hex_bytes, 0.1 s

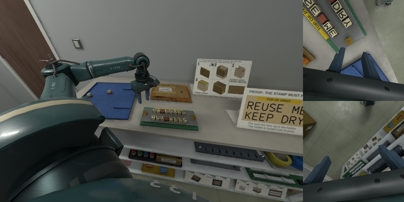R 429 223 -116, 0 100 0, -72 0 70, 110. L -44 342 452, 0 100 1, -80 1 -60, 38. Base. Head 44 38. Camera 1372, 0 61 79, 100 0 0

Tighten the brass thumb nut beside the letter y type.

800800800800800800000800800800800800800A78800800800800800
